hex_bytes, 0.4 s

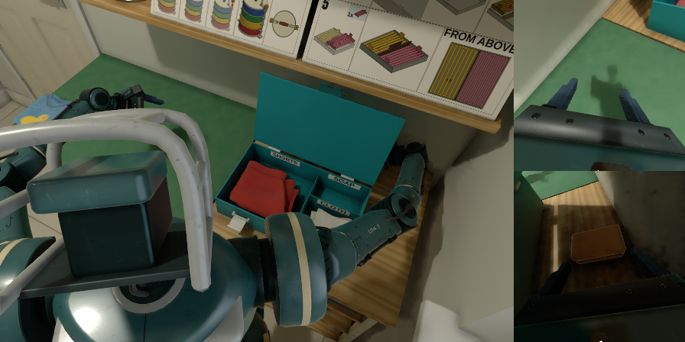R 325 893 697, -68 58 45, 54 -1 84, 110. L -300 769 757, 60 69 41, 11 44 -89, 77. Base. Camera 1679, 1 82 58, 100 -1 0

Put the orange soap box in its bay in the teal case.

8138048348008008000128008008008008008004C4800800800
